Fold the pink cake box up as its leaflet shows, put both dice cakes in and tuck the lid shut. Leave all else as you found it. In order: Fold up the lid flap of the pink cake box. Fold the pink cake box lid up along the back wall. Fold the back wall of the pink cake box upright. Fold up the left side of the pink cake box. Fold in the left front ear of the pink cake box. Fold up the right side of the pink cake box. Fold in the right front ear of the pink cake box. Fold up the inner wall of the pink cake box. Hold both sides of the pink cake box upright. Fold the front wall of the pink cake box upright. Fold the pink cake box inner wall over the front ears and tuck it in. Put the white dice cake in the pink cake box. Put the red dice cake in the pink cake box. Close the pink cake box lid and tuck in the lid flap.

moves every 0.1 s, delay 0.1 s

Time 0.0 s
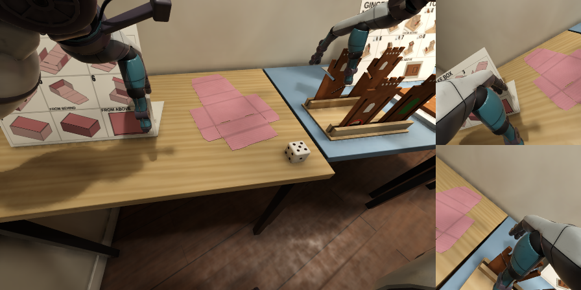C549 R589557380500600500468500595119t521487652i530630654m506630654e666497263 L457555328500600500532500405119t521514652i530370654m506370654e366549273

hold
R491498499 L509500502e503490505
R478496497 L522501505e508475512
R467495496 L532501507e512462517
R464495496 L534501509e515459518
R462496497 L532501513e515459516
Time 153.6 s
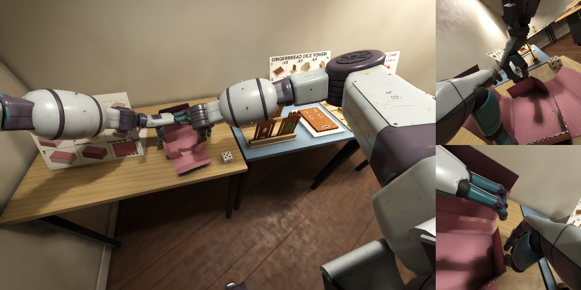C549 R483648392500600502512498599009t521543653i530573654m506573654e587552353 L447644392529594519421535450119t520545630i530340630m505340631e373533293

Rt503499501
L499504500500500500500
Rt502499501
Lt501499501
hold
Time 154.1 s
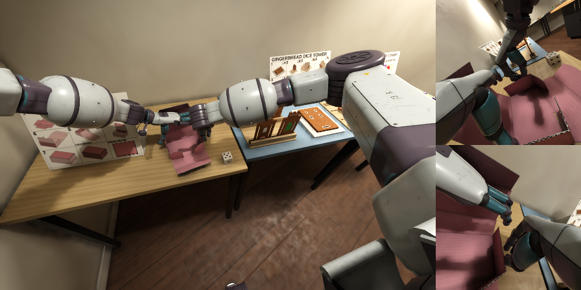C549 R483648392500600502512498599009t520544653i530573654m506573654e587552353 L450646393520597512417523449119t521545629i530340630m505340631e381527299

hold
hold
Rt503499500
hold
R500500499501504499500 L501503499499501501500t501498501e501502501
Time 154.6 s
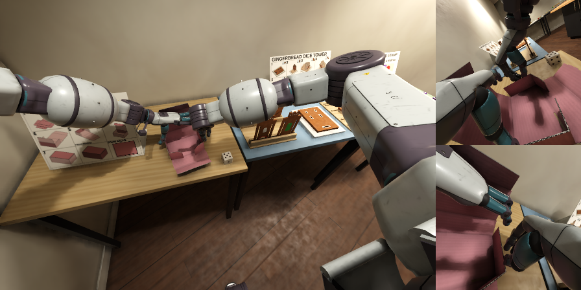C549 R483648392500600502512498599009t521543653i530573654m506573654e587552353 L450646393520597512417523449119t522545629i530340630m505340631e381527299

R503500497502508499500 L503505499497502505500e512494507
R504500495502511499500 L506506500496503508500e520490512
R506501495501511500500 L508506502496505507500e523492514
R504502495500508500500t500499500 L509507502497505506500e520497513
L509506502497504505500t501500500e517498510
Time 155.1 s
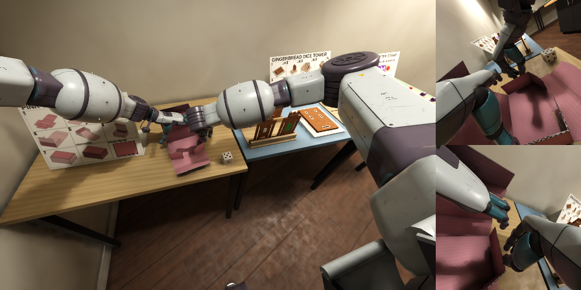C549 R484648391500600504524496597010t523543653i530573654m506573654e585554353 L452648393511599506413512452119t522544630i530340630m505340631e388523304

Rt499499500 L507509501497502506500e518498510
L504513501496501508500e523497512
L503512501497500507500e519498510
R500501500500501500500
hold
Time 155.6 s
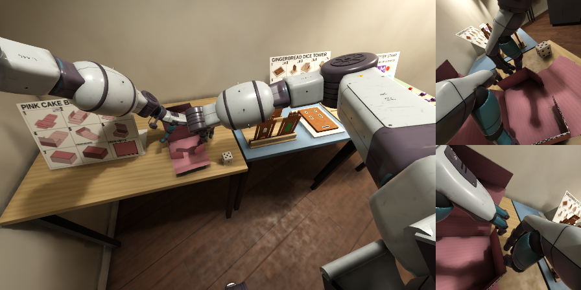C549 R485648390501600504527496596009t521543653i530573654m506573654e585554354 L454652394498600499411498455119t522545629i530340630m505340631e400520310

R498501501t502499501 Lt500498502
hold
Rt502496501i500503500m500503500 L501505500500500498500t500496503i500502502m500502502
Rt503491500i500506500m500506500 L502504500500501498500t500493506i500505506m500505506
R501499500501499499500t503486500i500509500m500509500 L503504499501503498500t500491510i500509509m500508509e490511497
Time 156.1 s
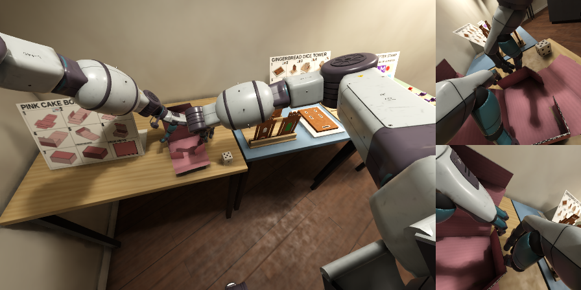C549 R485648390501600503528497596010t520543653i530573654m506574654e585554354 L454652394496600498411496455119t521545629i530341630m505340631e401520311

R506493495505494499500t503481500i500511500m500511500 L503503498501505498500t500487512i500511510m500510510e487513496
R510485490509490498500t503480500i500510500m500510500e516488497 L503504497501506497500i500501499m500511509
R508481487513490497500t502484499i500507500e513487498 L504506495500506497500t500497501i500504501m500499498
R503479488515491497500t499497500 L504506495500506498500t500498499i500505502m501497496e490514497
R497482486515492498500t498505500
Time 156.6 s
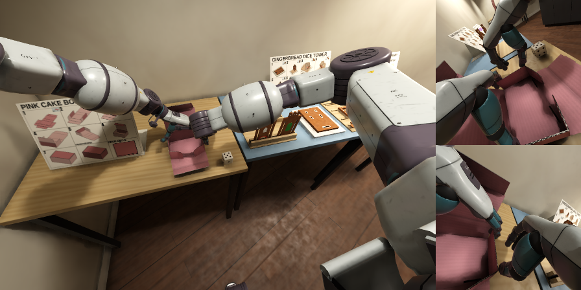C549 R488643387502599515518485597046t523521653i530588654m506588654e590550353 L454651393496600498408496462119t521543634i530344634m505351643e400521310

R494485485515492498500t498508500 Li500504503m501500499
R490490483516493498500t499506500 Li500503502
R488495483516493499500
R485503481516492499500e479510505
R484507481516492500500e474512506
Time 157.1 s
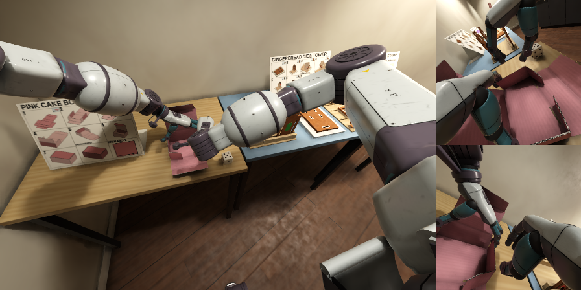C549 R485635380501591541504459591041t522527653i530589654m506589654e587551353 L455651392497600498407496464119t521545630i530345635m505348639e398523310

R481511480516492500500e471519505 Lt500495504i500502501
R481517480515493500500e476532501
R483525484513494500500e485546495
R487532489510495500500e493551491
R493524495e498536492
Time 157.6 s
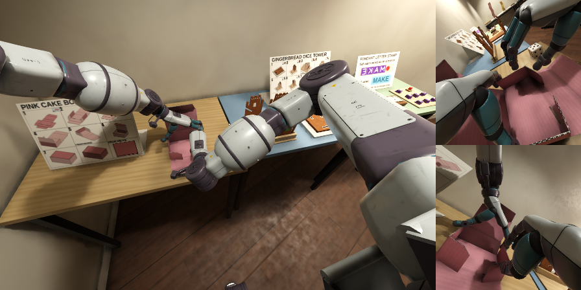C549 R476641371494578563493437577041t522527653i530589654m506589654e576563354 L455652392497600498407496465119t522544631i530344635m505348639e398523310

hold
R500501501501500501500
R500502500
hold
hold
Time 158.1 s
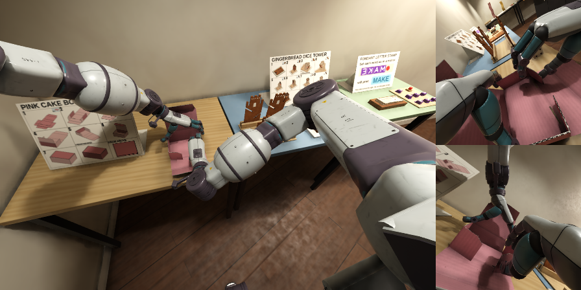C549 R474646370492574567491433574041t522527653i530589654m506589654e575572352 L455651392497600498407496465119t522544631i530344635m505348639e398523310

R500501501
hold
R500501502
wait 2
R499500501500501500500 Lt500494504
R496500504500505500500
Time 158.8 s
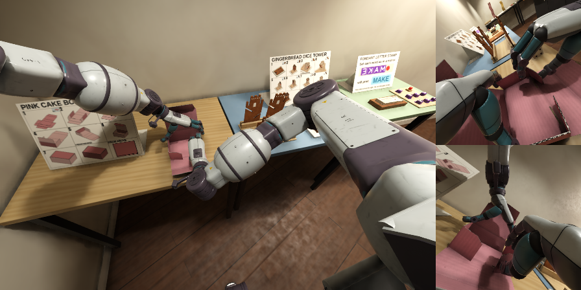C549 R474647370492574567492433574041t522527653i530589654m506589654e575572352 L455651392497600498407496465119t522544631i530344635m505348639e398523310

R492500506500510500500
R492501510500508500500
R493501513e490501502
R496501512t503501501e496496502
R497500509
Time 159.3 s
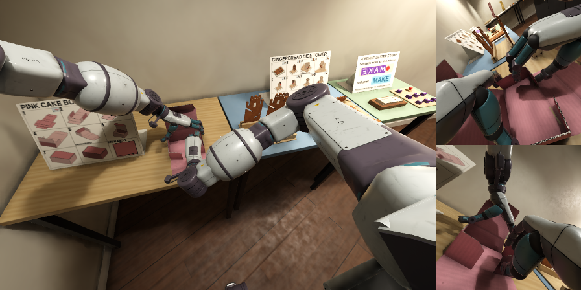C549 R472646374499574567498433574043t519525653i530589654m506589654e571575352 L455651392496600498407496464119t521544631i530344634m505348639e398523310

L500504499501501498500
R498501502t504504500
R493501491500498500500t505506500
R485501480500496500500e487504500
R469500476501494500500t505505499e474505501
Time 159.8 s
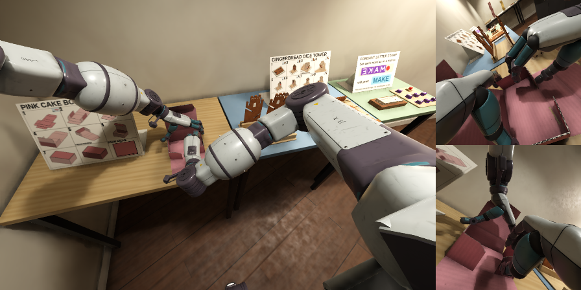C549 R470646372498575566497434575041t522527654i530589654m506589654e570575352 L455651392496600499407496464119t521544631i530344634m505348639e398523309

R458499480501492500500t500500499e466504502
R460500489500492500500t498498499e472502502
R472501498500494500500t497498500e483499502
R486500508e494496501
R493500514e500495501
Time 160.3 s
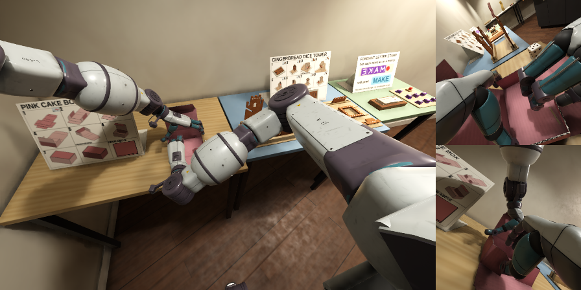C549 R453646366490574567489433573041t521527653i530589654m506589654e557576353 L455651392496600499406496465119t521544631i530343634m505348639e398523310

R497500515e503495501
R498501511e503497501
Re502499501
R501502503t502504500 Lt503495504
R508502493
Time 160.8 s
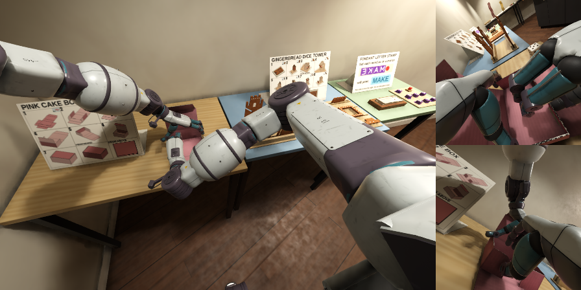C549 R452646370490574566488433574044t520524653i530589654m506589654e556575354 L455652393496600499406496465119t520544631i530344634m505348639e398523310

R514502485500501500500t502505500e507505499
R513502486e505504499
R505501494500501500500t499500500e501501500
R501500500t499499500
hold
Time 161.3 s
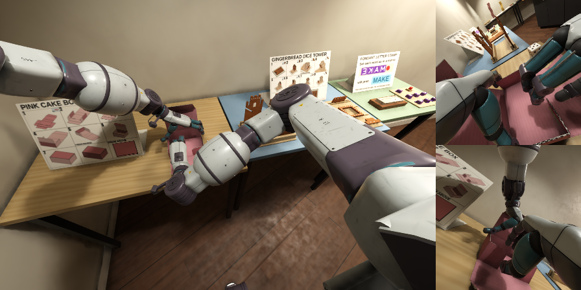C549 R456646365490574566489433574040t522529653i530589654m506589654e559576353 L455651392496600499406496465119t521544631i530344634m505348639e398523310

Rt500499500
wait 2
R499500499
hold
R500500500
hold
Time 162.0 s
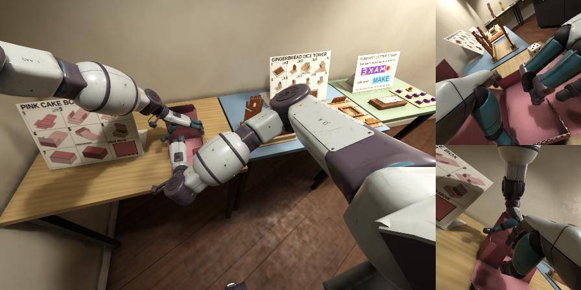C549 R456646365491574566489433574041t521527653i530589654m506589654e558576353 L455651392496600499406496465119t521544631i530344634m505348639e398523309

hold
hold
R511490490499504500500t500496500i500504500m500504500
R522481481498508500500t500492500i500507500m500507500e507500500
R522481480498508500500t500490500i500510500m500510500e507499500
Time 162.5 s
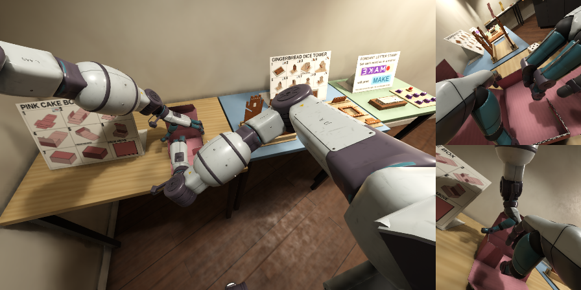C549 R458645364492575566491434574042t521527653i530589654m506589654e559576353 L455651392496600499406496465119t521544631i530344634m505348639e398523309

R513488485499505500500t500489500i500511500m500511500e509511496
R508493489499503500500t500489500i500511500m500511500e523538484
R508495490498503499500t500488500i500511500m500511500e533558473
R512493491499504499500t500491500i500508500m500509500e533560468
R511492491500503500500i500505500e526552469
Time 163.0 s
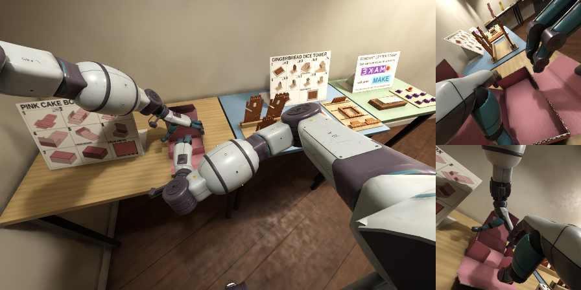C549 R465638355498577563497437577074t521511653i530606655m506606654e569588347 L455652392496600499406496465119t521544631i530343634m505348639e398523310

R511497489499503500500e521545470
R512509484496502500500e518535474
R513520481494501501500e517527477
R509528491494500501500e517526477
R503528507495500500500e513520481
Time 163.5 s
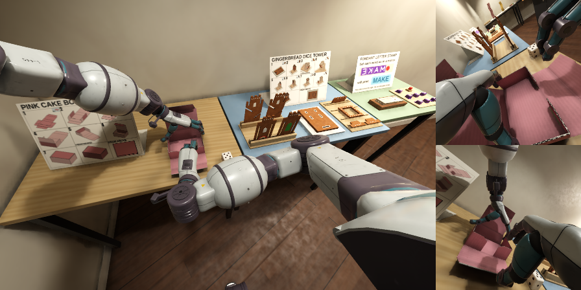C549 R471640348500581558501442581085t521506653i530611655m506611654e579609334 L455652392496600499406496465119t522544631i530344634m505348639e398523310

R496520523e507507492
R492509531e502496502
R492503530e500493506
R494500525e500494506
R496494518499500501500
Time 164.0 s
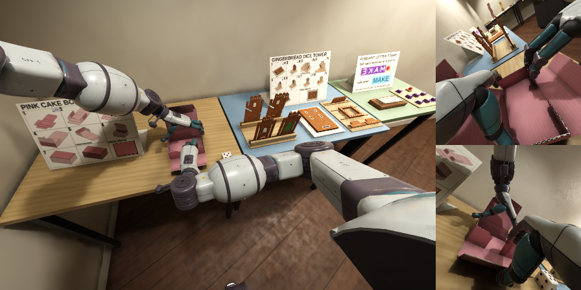C549 R470648359501584555500445584085t521505653i530611655m506611654e582612330 L455652392496600499406496465119t522544631i530344634m505348639e398523309

R497489513498499501500
R498486512t501502500
R498485513499500500500
R497485514t502505500
R497487511501500500500t502506501e497492507
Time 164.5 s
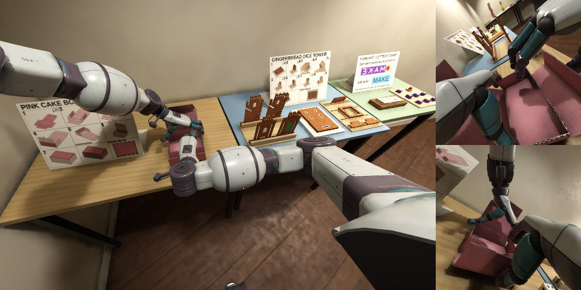C549 R468642365500585552500448585089t520501653i530611655m506611654e582609333 L455651392496600499406496465119t522544631i530344634m505348639e398523310

R500497498502500500500t503507501e499498502
R503508486503500500500e500505496
R503520484503500500500t503505501e500511492
R502524491503500500500e499511492
R499520502504500500500e498507495
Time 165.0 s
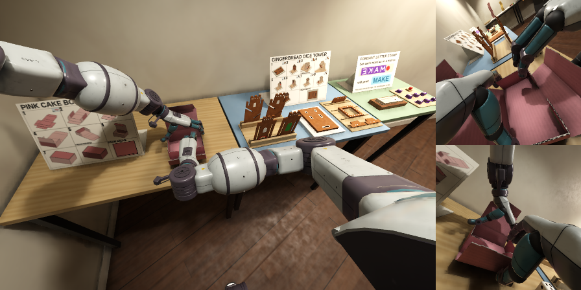C549 R469644362500583555500445583083t522507654i530611655m506611654e582609333 L455651392496600499406496465119t522544631i530344634m505348639e398523310

R497509511505500500500t500501500e497501499
R495502516507500500500t499500500e495498502
R495497516509500500500e494498503
R496491512511500500500t499499500e494498504
R497486508512500500500e496498503
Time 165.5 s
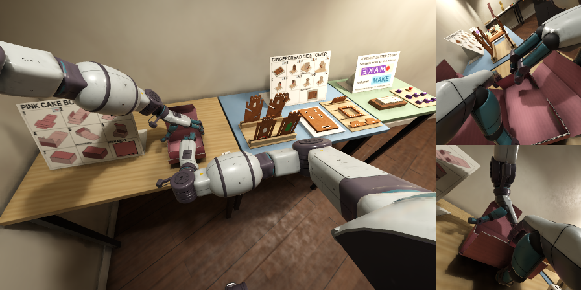C549 R467647368500576565500435576083t522507654i530611655m506611654e580610332 L455651392496600499406496465119t522544631i530344634m505348639e398523310

R497484507512500500500e497504498
R497484507513500500500e498510493
R496487508513500500500t500502499e499515489
R496490508513500500500e499515489
R497495506509500500500t500504500e499509492
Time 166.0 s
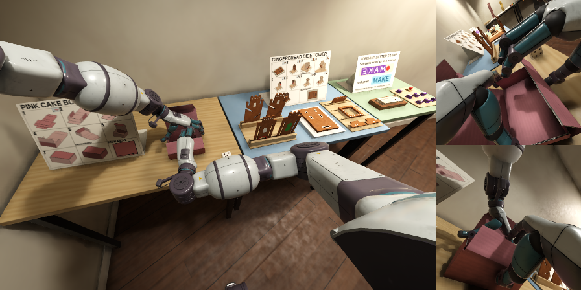C549 R466638372500561580500420561087t521503653i530611655m506611654e579613331 L455651392496600499406496465119t522544631i530344634m505348639e398523310

R500499500e501507494
R503500488500500500500e506515485
R507503473498500500500t501504500e510529471
R510502460498500501500e513538458
R512502454498500500500e514542448 Lt500494504
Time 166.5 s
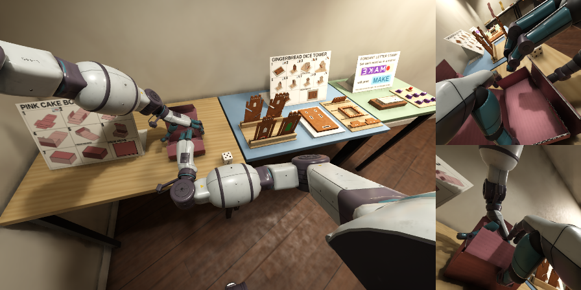C549 R467638366500558582500418558084t521507653i530611655m506611654e581621323 L455651392496600499406496465119t522544631i530344634m505348639e398523309

R512502451497500500500t500499500e513543441
R511502455497500500500t500498500e510539442
R507502472e506524462
hold
hold
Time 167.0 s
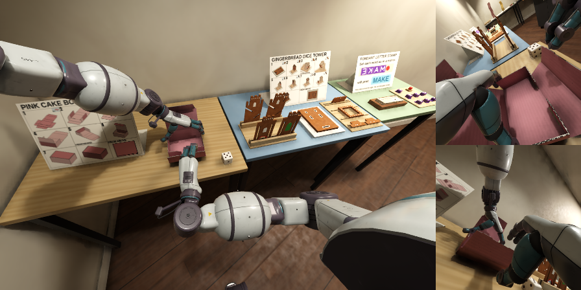C549 R472638347500561579500421561084t521506653i530611655m506611654e587639298 L455651392496600499406496465119t521544631i530343634m505348639e398523310

hold
hold
hold
Ri500495500m500496500
Ri501495500m499498501
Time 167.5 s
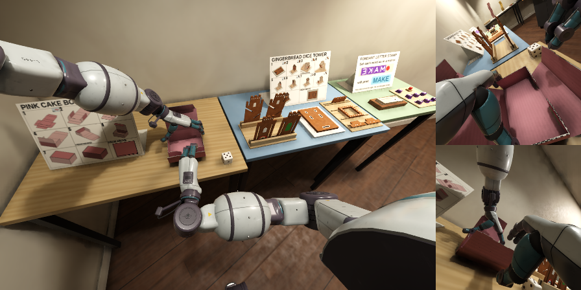C549 R472638347500561579500421561084t521506653i530611655m506611654e587640298 L455651392496600499406496465119t522544631i531343634m505348639e398523310

Ri502498501m498498501
Ri502498501m498498501
Ri502498501m499498501
Rm500498501
Ri500498500m500498501
Ri500497501m500497501
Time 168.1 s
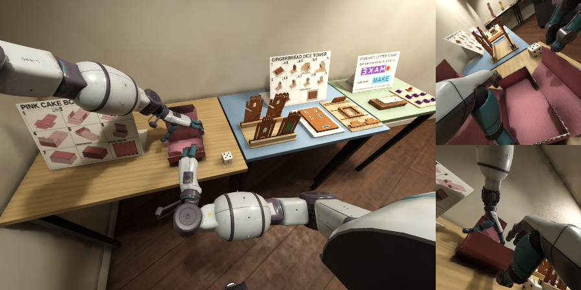C549 R472638347500561579500421561079t521506653i532605656m504607656e587640298 L455651392496600499406496465119t522544631i531343634m505348639e398523310

hold
Ri500497500m500497500
Ri500496500m500496500
Ri500496500
Rm500497500
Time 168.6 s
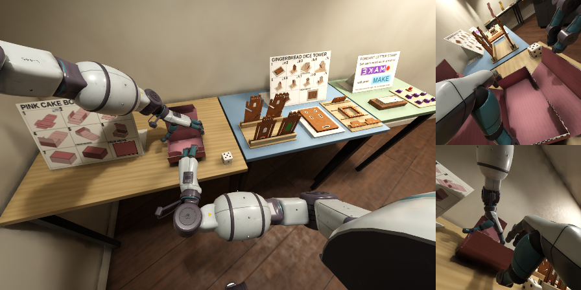C549 R472638347500561579500421561075t522506653i532600656m504602656e587640298 L455651392496600499406496465119t522544631i531343634m505348639e398523310

R498501505499500500500i500497500m501497500
R495501513498501500500i500497500m501497500
R494500523497501500500i499497500m500497500
R493500529497501500500i499497500m500497500e493495511
R494500532i500497500m500497500e495493514
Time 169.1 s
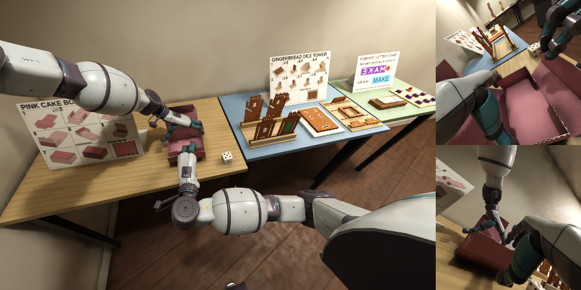C549 R470638353501563577501423563070t522506653i532595656m504598656e585639299 L455651392496600499406496465119t522544631i531343634m505348639e398523310

R493500532i500497500m500497500e495493514
R494499531i500497500m500497500e495494512
R494498529i500497500m500497500e495494511
R494499526499500500500i500497500m500496500e495494510
R494500522498500500500i500497500
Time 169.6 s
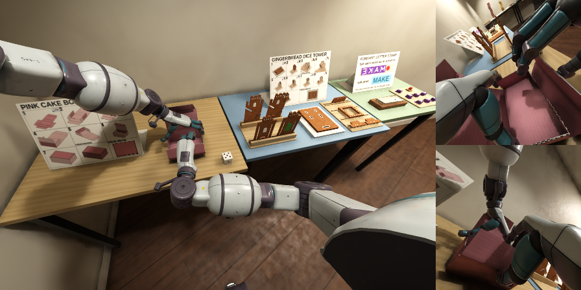C549 R467638366502564577501423564067t522505653i532591656m504593656e582636305 L455651392496600499406496465119t522544631i531343634m505348639e398523310

R495501518497499500500i500497500m500496500
R497501514495499501500i500497500m500496500
R499502513491500501500i500496500
R499504512485500501500m501496499
R499505512482500500500i499496499m501496499e494496508
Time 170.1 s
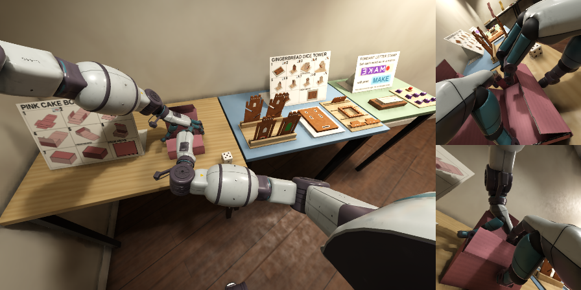C549 R465639375501572569501430572062t521504653i532586656m505587656e579635308 L455651392496600499406496465119t521544631i530343634m505348639e398523310

R499507512480500500500i499496499m500496499e493495509
R499508511481499500500i499496499m500496499e495495508
R498508510482496500500e499495507
R498510509484493500500i500497500m500497500e503494507
R497511507486493500500m500497500e504494506
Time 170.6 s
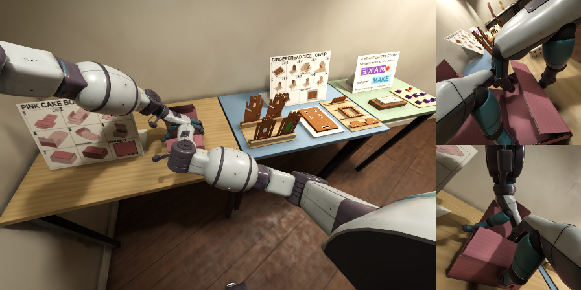C549 R464643379500591542498458591057t520504653i530581655m505581655e576632312 L455651392496600499406496465119t521544631i530343634m505348639e398523310

R497513506488493500500i500497500m501497500
R496513506489492499500i500496499m501496499
R497509505492493499500i500496499m501496499
R499504503i500496499m500496499
Rm500496499
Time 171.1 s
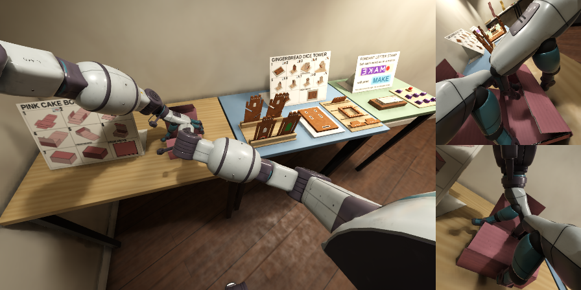C549 R463647379497596527487473595051t521504653i531576655m506574654e578630314 L455652392497600498407496464119t522544631i530343634m505348639e399523310

Ri500497500m500496499
Ri500497500m500496499
Ri499490497m500493497
R503498499503501500500i499490497
R506494494508502501500
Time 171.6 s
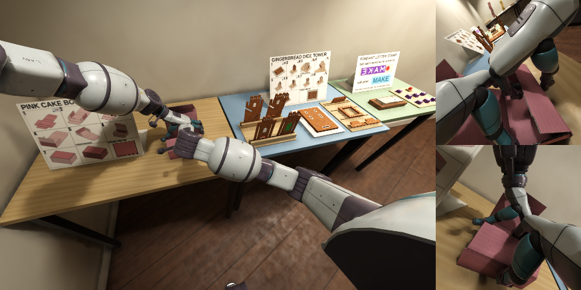C549 R463647380496596526487474595042t521504653i530568653m506566651e579630315 L455652392496600498407496465119t522544631i530343634m505348639e398523310

R507489486512504501500
R508486479513506501500
R507487477513506501500e503508490
R506489479511505500500e502506493
R505490481510504500500e501505494
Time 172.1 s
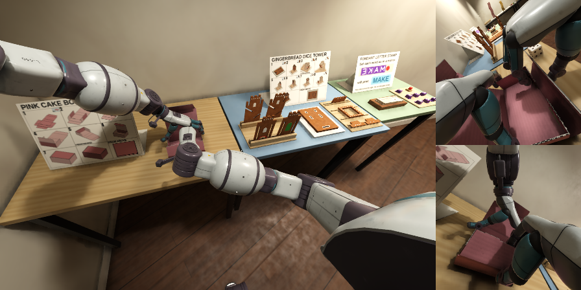C549 R467641372497589545495455589037t522505653i530563651m506564650e582633310 L455651392496600499406496465119t521544631i530343634m505348639e398523310

R505488481511504500500e500505493
R506486474514503500500e504505491
R507485466517501500500e507505488
R508490460517500500500e511507485
R509499460516500499500e511508483
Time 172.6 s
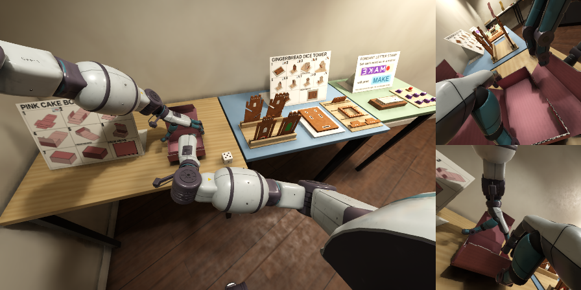C549 R470633359498576565499435576037t522505653i530563651m506564650e584635306 L455651392496600499406496465119t521544631i530343634m505348639e398523310

R507513467513501499500e510508483
R505522476509501500500e509507484
R503519487505500500500
hold
hold
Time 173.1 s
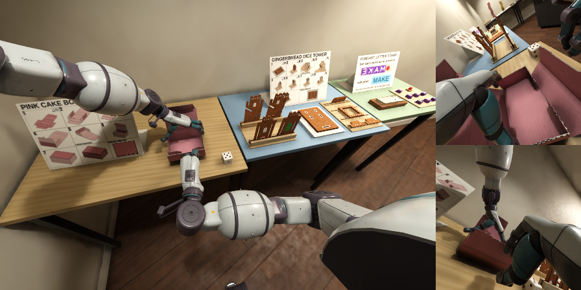C549 R473638347498564577499423564037t522505653i530563651m506564650e589639298 L455651392496600499406496465119t521544631i530343634m505348639e398523310

hold
hold
hold
R494503512500502500500
R490505523500503500500
R489503529e486498510
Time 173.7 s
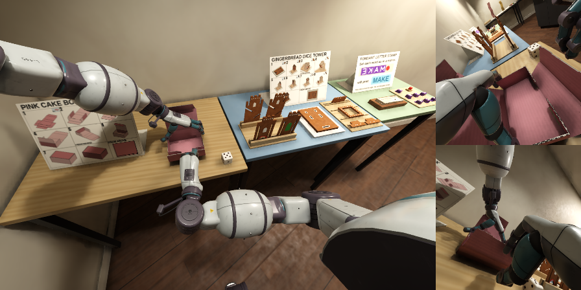C549 R472639348499564577499423564037t522505653i530563651m506564650e588639298 L455651392496600499406496465119t521544631i530343634m505348639e398523310

R491501528e492495512
R493499529e494494513
R493498530e494494513
R493498529e494494512
R493498527499500500500e494494510
